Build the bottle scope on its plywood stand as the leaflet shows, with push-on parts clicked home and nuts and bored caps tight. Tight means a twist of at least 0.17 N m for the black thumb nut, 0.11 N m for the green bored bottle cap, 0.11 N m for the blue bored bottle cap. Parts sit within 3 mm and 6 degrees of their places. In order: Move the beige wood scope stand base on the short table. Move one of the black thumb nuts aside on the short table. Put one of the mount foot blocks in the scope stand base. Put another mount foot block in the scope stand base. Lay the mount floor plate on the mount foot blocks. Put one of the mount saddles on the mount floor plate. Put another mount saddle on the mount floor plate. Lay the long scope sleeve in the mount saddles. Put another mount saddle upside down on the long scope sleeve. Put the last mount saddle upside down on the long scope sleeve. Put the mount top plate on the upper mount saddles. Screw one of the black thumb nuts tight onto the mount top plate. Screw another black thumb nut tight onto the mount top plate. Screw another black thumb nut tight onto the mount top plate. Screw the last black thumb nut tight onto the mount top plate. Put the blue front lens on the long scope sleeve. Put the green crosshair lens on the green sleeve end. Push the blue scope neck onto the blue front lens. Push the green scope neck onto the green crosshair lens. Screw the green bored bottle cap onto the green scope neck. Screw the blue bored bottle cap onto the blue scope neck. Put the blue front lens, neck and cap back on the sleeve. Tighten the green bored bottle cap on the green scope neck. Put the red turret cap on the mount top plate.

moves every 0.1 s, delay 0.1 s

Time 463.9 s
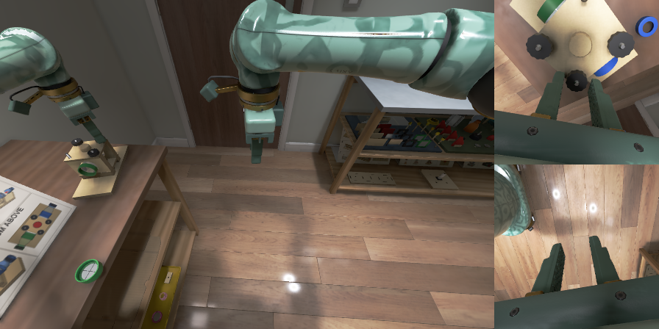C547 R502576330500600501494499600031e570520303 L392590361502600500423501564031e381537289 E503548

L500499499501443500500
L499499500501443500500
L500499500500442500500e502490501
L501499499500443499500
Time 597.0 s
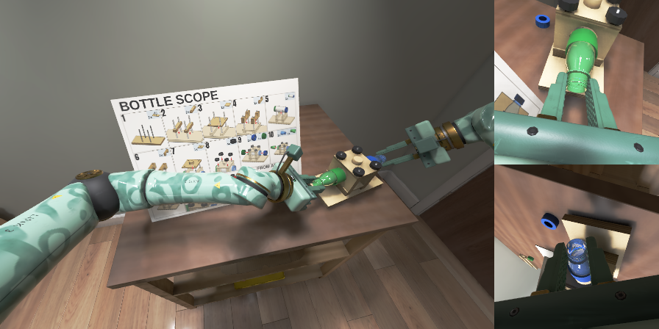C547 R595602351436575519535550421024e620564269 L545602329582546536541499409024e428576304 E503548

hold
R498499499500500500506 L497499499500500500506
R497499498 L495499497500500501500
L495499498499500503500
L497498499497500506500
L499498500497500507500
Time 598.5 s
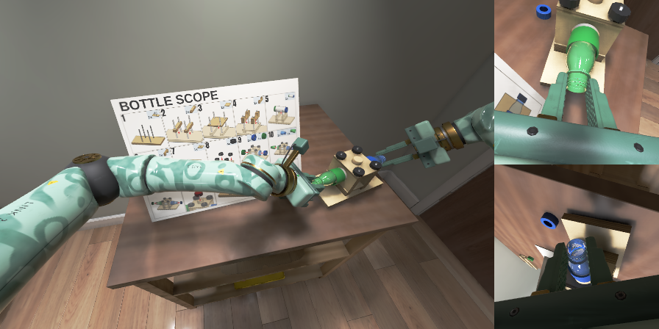C547 R595602351436575519535550421023e621564268 L544602329577555533541499409023e430568307 E503548

L506500501e506502499
L506499501500501500500e506502499
L505498501e505501500
Le503500500
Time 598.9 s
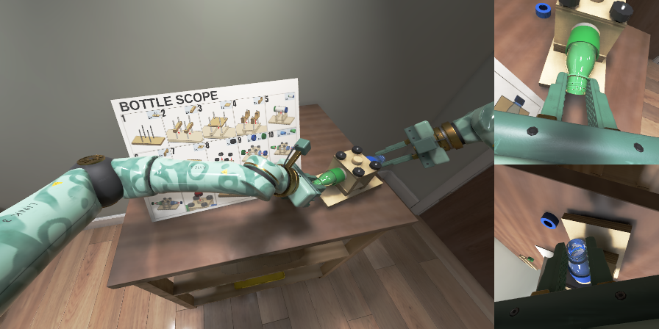C547 R595602351437575519535550421023e621564268 L546603329576556533541499409024e431569307 E503548

hold
hold
R498499499500499501509 L501497499501500499509
R500499500 L499497498
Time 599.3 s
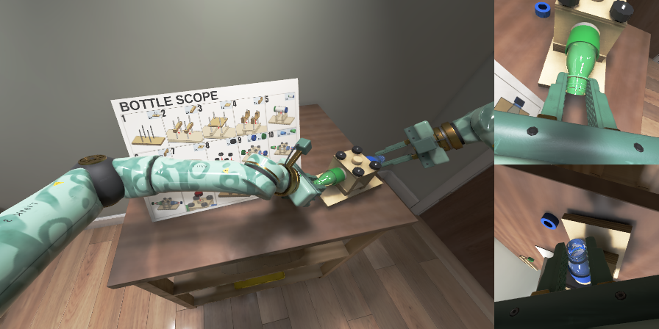C547 R595602351437575519535550421024e621564268 L546603329576556533540499409023e432569307 E503548

hold
L499499499
hold
hold
hold
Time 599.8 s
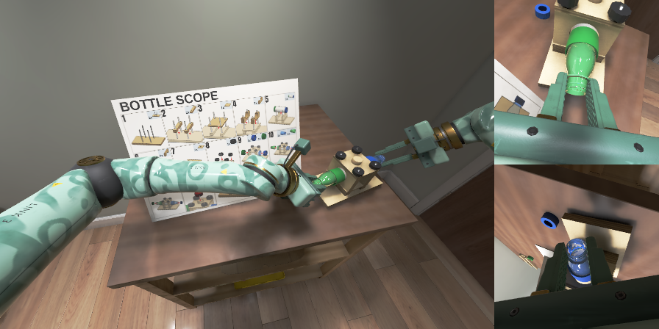C547 R595602351436574519535550421024e620564269 L545603329576555533540499409024e431569307 E503548

hold
R499499499500500500506 L496499498500500500506
R498499499 L493499497
L495497498500499500500
L500496501500498501500
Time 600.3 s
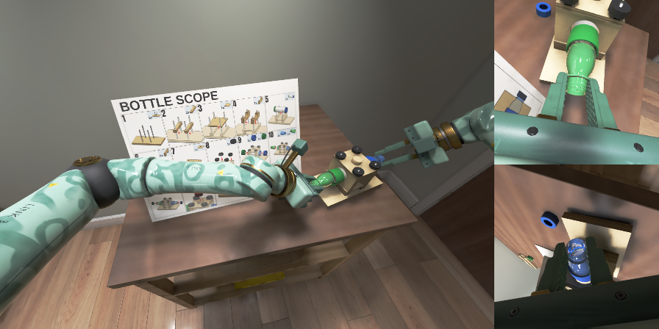C547 R594602351436575519535550421023e620564269 L544602328576555533541499409023e430569307 E503548

L504497502
L504498502
L502499501
hold
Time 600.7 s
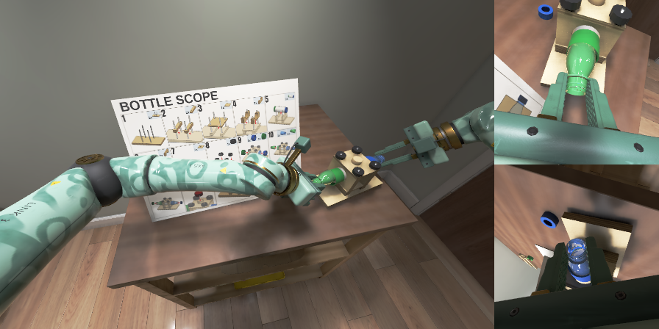C547 R594602351436575519535550421023e620564269 L545602329575556534542499409023e431569307 E503548

L501499499
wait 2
R497499499 L503500500
R496499498 L505500500
R495499498500500500500 L506499500
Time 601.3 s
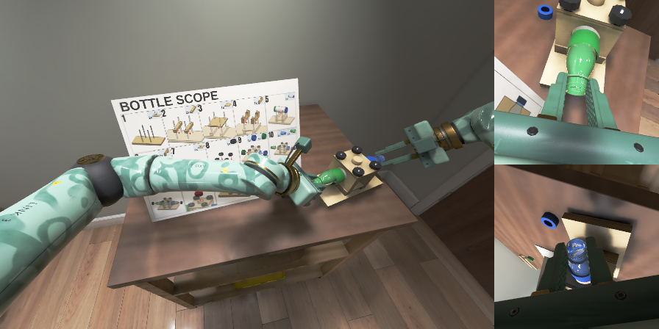C547 R595602351437575519535550421024e621564268 L545602329575556535542499409023e432569307 E503548

L507499501
L506498501
L505498501
hold
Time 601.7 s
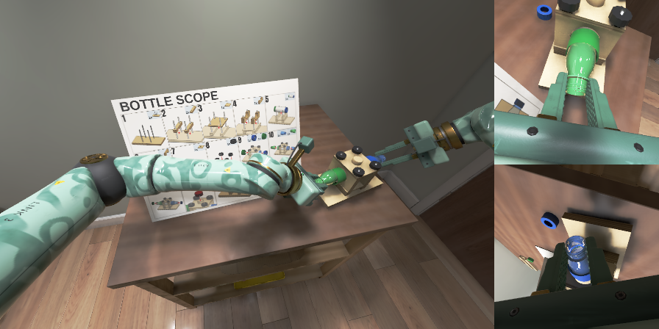C547 R594602351437575520535550421023e621564268 L546602329575557534542499409023e433569307 E503548

hold
R496499499500499501509 L503498500500500499509
R498499499 L501498499
R500499500 L500498499
R501499500 L499499498
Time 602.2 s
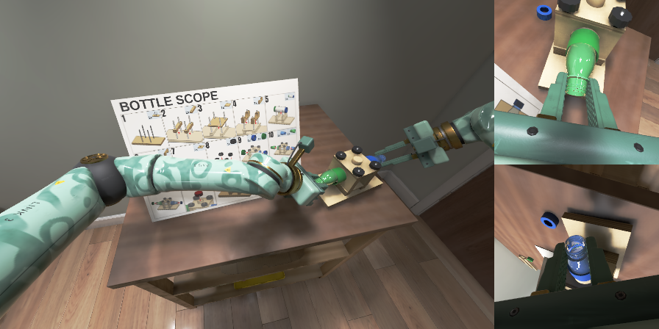C547 R594602351437575519536550421024e621564269 L546602329575557534543499410024e433569307 E503548

hold
hold
hold
R503500501500500500506 L496499499500500500506
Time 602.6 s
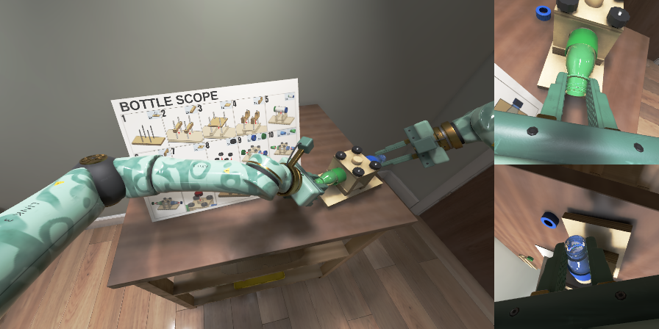C547 R595602351436575519536550421024e620564269 L546602329575556534542499409024e432569307 E503548

R506500502 L494499498
R507499503 L495499498499501502500
R507499503 L496500498498502504500
R507499503 L498499500499501505500
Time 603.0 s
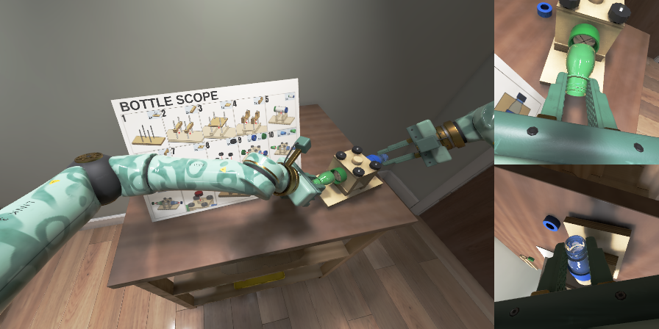C547 R597602352436575519536550421024e620563270 L544601328574558533541499409024e431568307 E503548

R506499502500501500500 L501499501499501503500
R503499500500502498500 L503499501
R499499497501503497500 L504500501
R496499495502503497500
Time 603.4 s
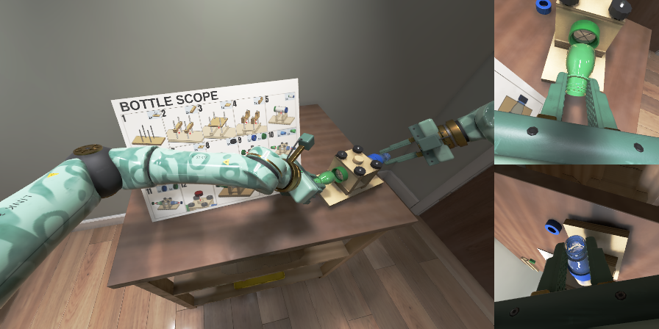C547 R599602353438576520535550421024e619563271 L545601329573561531540499408024e432564309 E503548

R494500495
R494500496
R494500497
R495500497 L500499499500500501500
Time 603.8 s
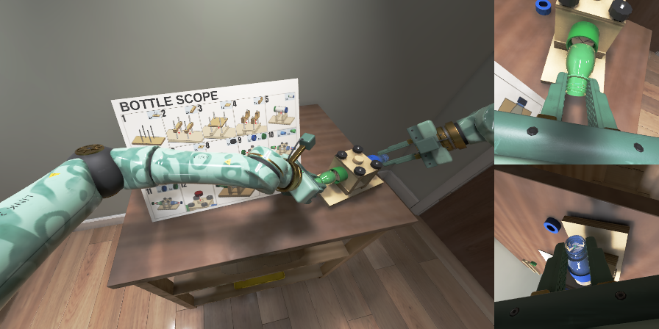C547 R596602351440576523534550421024e622563267 L545602329573561531540499408024e433564309 E503548

R495500497
hold
L500499500
hold
hold
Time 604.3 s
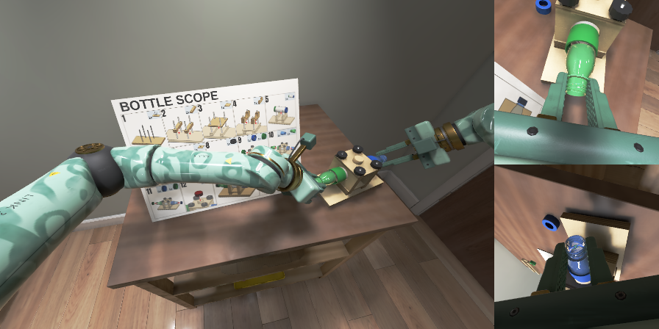C547 R595602351440576522534550420024e622564266 L545602329572562531540499408023e433564309 E503548

R497499498 L502499500
R495499497 L504500501
R495499497 L505500501
R493500496 L506499502
L506498502
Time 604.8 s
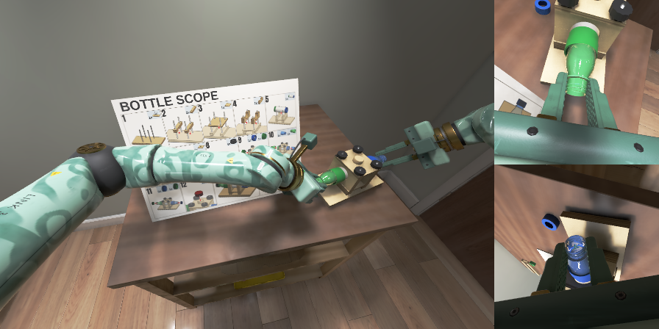C547 R594602350441577523534550420024e623564265 L546602329572562531540499408024e434563309 E503548

hold
hold
hold
R495499499499499502509 L503497501501499498509
R497499499 L501497500
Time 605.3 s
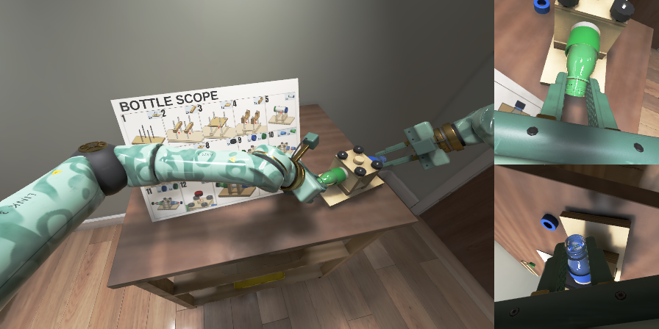C547 R594602350441577523534550420024e623564265 L546602329572563531540499408025e435563309 E503548

R499499500500499501500 L500498499500499499509
R500499500 L499498499500500499500
L499499499
hold
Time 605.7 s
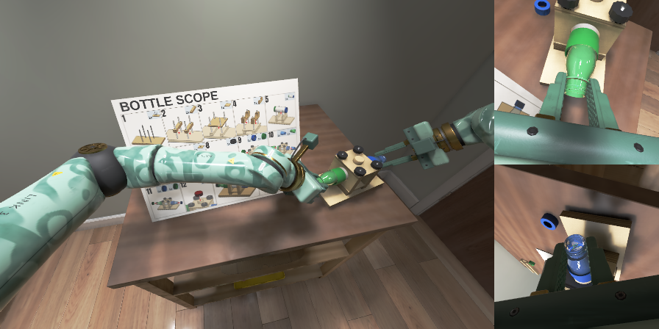C547 R594602350440577522534550421025e622564266 L546601329572561531540499409025e434564309 E503548

L499500500
hold
R500499500
hold
R501499500500500500506 L498499498500500500506
L494499497
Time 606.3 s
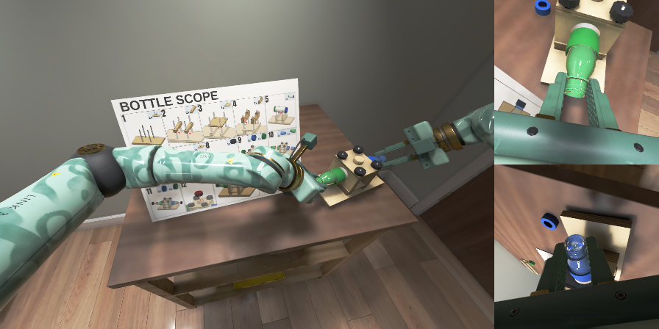C547 R594602350440577522534550421025e622564266 L546602329573561531540499408026e433564309 E503548

L495499497500499501500
L499499499499498504500
L503499501499498504500
L504499502500498503500
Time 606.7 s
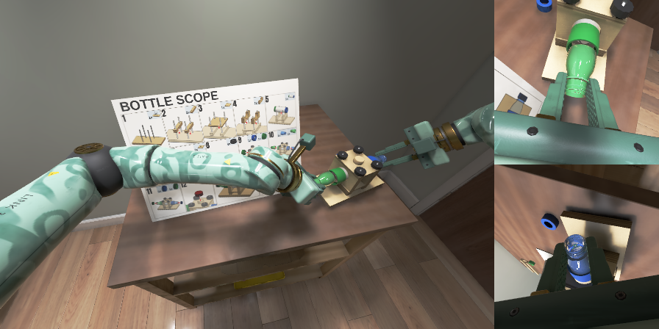C547 R594602350440577522535550421024e622564266 L545601329571563532542499409025e433563309 E503548

L504499502
L505499502
L504499501
hold
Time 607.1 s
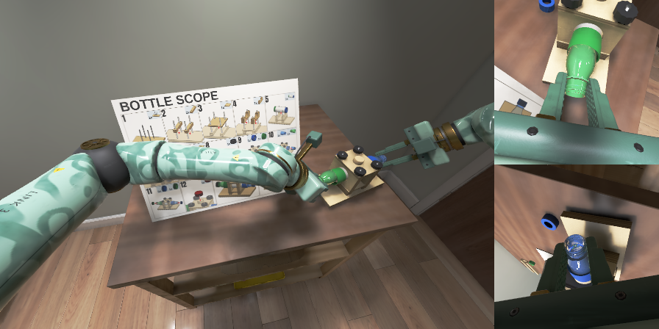C547 R595602351440577522534550420024e622564266 L547601330568565533543501410025e437562310 E503548

hold
R497499499 L503499501
R495499498 L505499502
R494499498 L506498502
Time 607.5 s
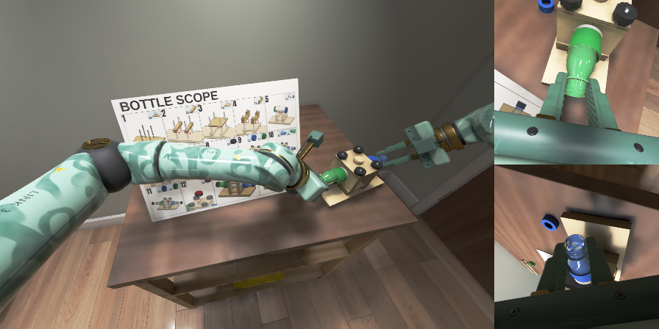C547 R595602351440577522534550420024e622564266 L547602330568565533543500410025e437562310 E503548

L507497503
L507496502
hold
hold
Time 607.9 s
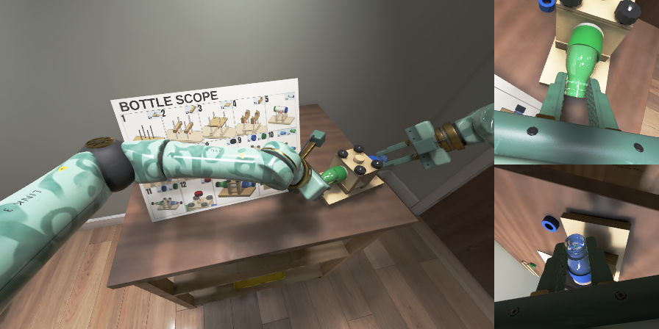C547 R595602350441577523534550420024e623563265 L548602331567566533544500410025e438561310 E503548

hold
R494499498500498501509 L503496499501501498509
R496499499 L501496499
R498498500 L500496499501500498509
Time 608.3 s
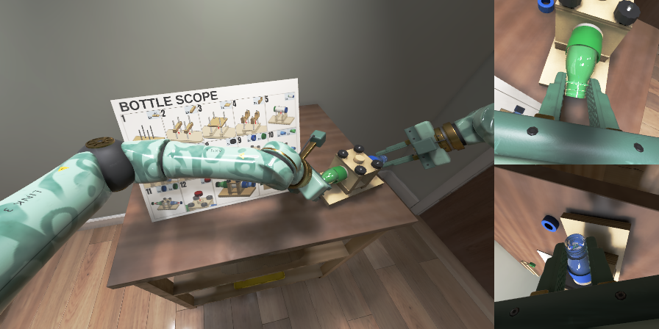C547 R595602350441577523535550420025e623563265 L548602330567566533543500410026e438561310 E503548

R500498500 L499497498
R500499500
L500499499
hold
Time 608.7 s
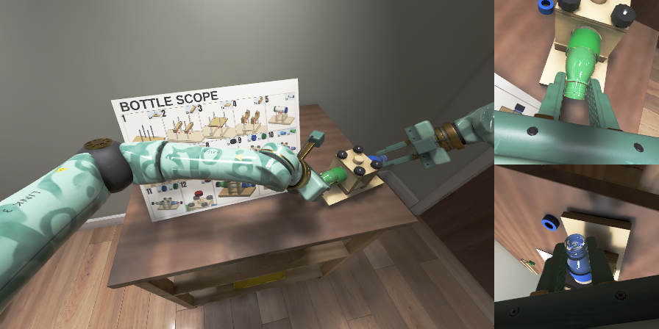C547 R595602351440577522535550421025e622563266 L548601330568565533543500410027e438562310 E503548

hold
R498499499500500500506 L497499498500500500506
R496499498 L495499498
L496499499499501502500
L498499499498503504500
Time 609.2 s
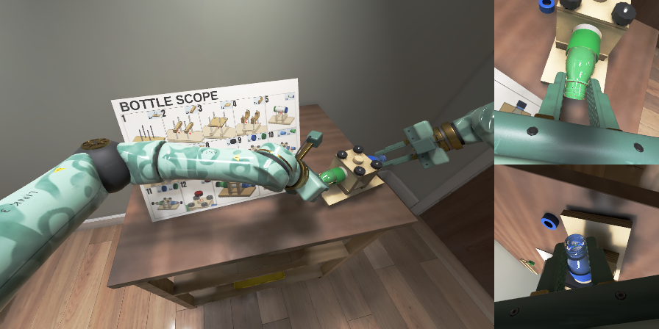C547 R594602351440577522535550421024e622564266 L546601330568566533543500410027e437561310 E503548

L500498500498503505500
L501499501498502504500
L502499501
L503499501500500501500
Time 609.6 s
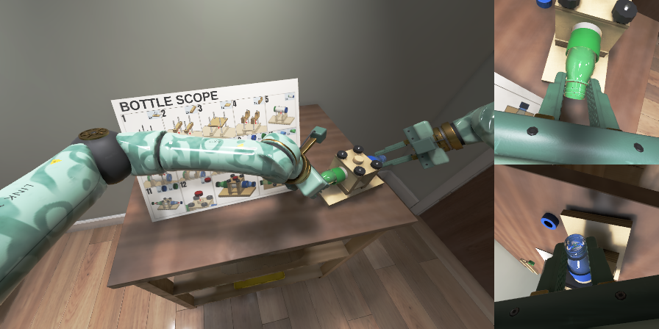C547 R594602350440577522535550421024e622564266 L546601330565570529540500408027e438557311 E503548

L503499501
hold
hold
hold
R497499498 L503499500
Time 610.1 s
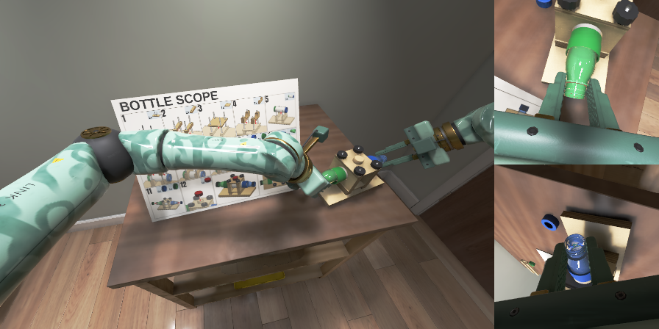C547 R595602351440577522535550420024e622564266 L547601331564571529540500408026e439557311 E503548

R496498498 L506499501
R494498498 L508498501
R492498498 L508497502
L507496502
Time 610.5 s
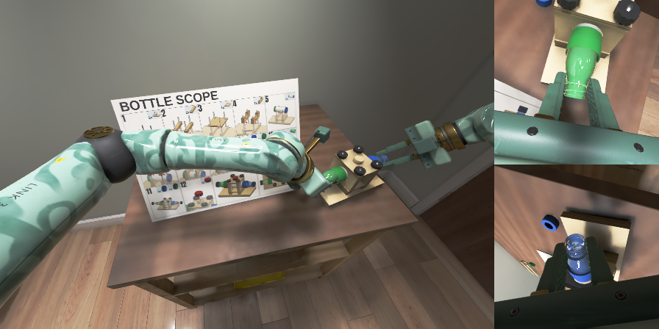C547 R595601350441578523535550420025e623563265 L548602331564572528540500409027e441556311 E503548

hold
hold
R494499498500499502509 L504496499501500498509
R496499499 L502496498
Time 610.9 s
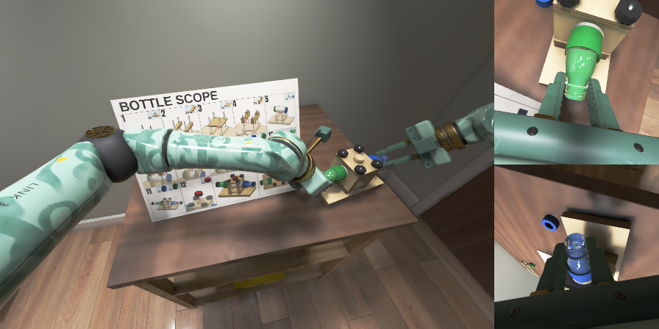C547 R595601350441578523534550420025e623563265 L548602331563572529541500409027e441556311 E503548

R498499500499499502509 L500496498501501498500
R499499501 L499497498501501498509
R500499500 L499498499
hold
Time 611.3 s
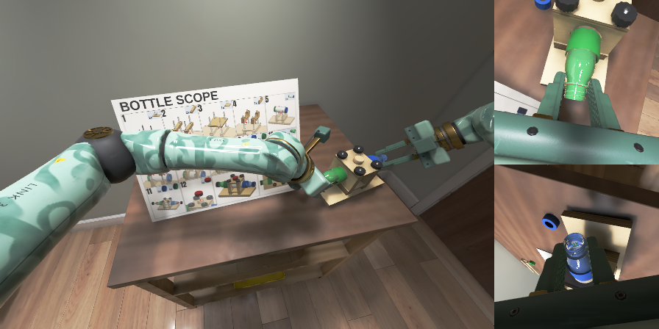C547 R595601351440577522534550420026e622563266 L548601331565570529540501408028e440557311 E503548

hold
hold
R500499500500500500505 L500500499500500500505
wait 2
R499499499 L499499500
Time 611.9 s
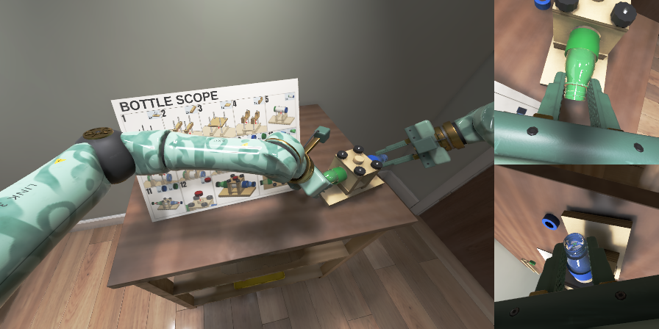C547 R595601351440577522534550420026e622563267 L548601331565570529540501408028e440557311 E503548

L498499499
L497499498499500501500
L497501498498501503500
L498502498497502505500
